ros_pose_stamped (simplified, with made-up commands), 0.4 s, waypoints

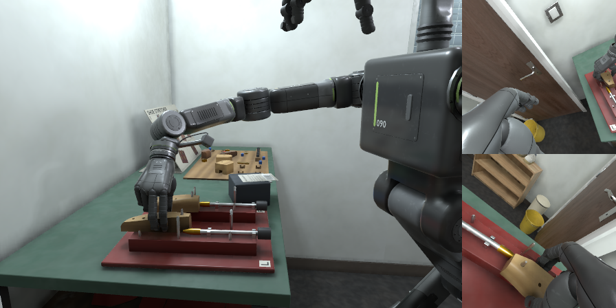R 605 -20 66, 1 -1 -100, 24 97 -1, 36, tips 15 20 124, 24 71 125, 7 71 125, -10 43 56, -22 41 51. L 358 225 444, 0 0 -100, -100 -10 0, 96, tips 15 12 123, 21 -106 124, 4 -106 125, -13 -107 122, -28 -104 102. Base. Camera 553 631 361, -15 -96 -22, -99 15 0
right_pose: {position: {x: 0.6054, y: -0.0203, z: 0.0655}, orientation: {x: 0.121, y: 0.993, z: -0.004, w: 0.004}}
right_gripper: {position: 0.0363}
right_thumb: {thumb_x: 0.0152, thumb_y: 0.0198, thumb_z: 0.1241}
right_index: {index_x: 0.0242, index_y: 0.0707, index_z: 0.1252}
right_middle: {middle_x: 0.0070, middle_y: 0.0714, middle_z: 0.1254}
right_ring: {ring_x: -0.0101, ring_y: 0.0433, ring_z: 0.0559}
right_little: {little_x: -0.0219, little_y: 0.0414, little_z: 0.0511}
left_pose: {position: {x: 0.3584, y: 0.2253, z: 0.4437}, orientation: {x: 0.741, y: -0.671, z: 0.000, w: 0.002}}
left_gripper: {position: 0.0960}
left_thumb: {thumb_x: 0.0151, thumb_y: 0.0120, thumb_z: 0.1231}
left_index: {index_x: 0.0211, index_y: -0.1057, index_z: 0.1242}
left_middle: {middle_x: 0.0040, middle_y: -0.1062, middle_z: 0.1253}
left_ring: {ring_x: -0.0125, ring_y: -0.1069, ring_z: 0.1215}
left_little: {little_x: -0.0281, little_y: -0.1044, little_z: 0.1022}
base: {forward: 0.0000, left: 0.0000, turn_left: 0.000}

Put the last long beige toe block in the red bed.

right_pose: {position: {x: 0.6052, y: -0.0201, z: 0.0633}, orientation: {x: 0.121, y: 0.993, z: -0.004, w: 0.004}}
right_gripper: {position: 0.0216}
right_thumb: {thumb_x: 0.0167, thumb_y: 0.0318, thumb_z: 0.1216}
right_index: {index_x: 0.0232, index_y: 0.0647, index_z: 0.1242}
right_middle: {middle_x: 0.0066, middle_y: 0.0654, middle_z: 0.1239}
right_ring: {ring_x: -0.0103, ring_y: 0.0436, ring_z: 0.0557}
right_little: {little_x: -0.0212, little_y: 0.0406, little_z: 0.0518}
left_pose: {position: {x: 0.3583, y: 0.2252, z: 0.4437}, orientation: {x: 0.741, y: -0.671, z: 0.000, w: 0.002}}
